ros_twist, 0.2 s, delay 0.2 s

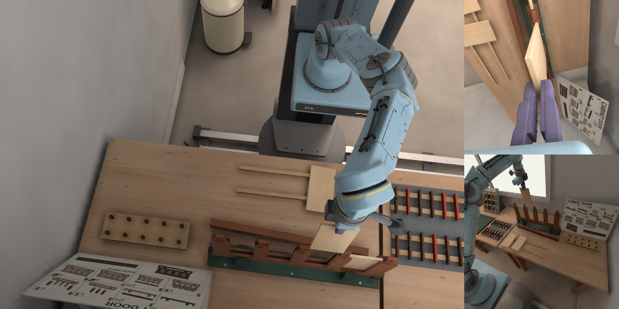R 695 -6 427, 12 1 -99, 99 0 12, 5. Base. Camera 941 -181 1287, -40 -8 -91, -14 99 -2

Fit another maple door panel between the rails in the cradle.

twist: {linear: {x: 0.004, y: -0.001, z: -0.019}, angular: {x: 0.01, y: 0.02, z: 0.02}}
gripper: {position: 0.000}
cmd_vel: {linear: {x: 0.000, y: 0.000}, angular: {z: 0.00}}
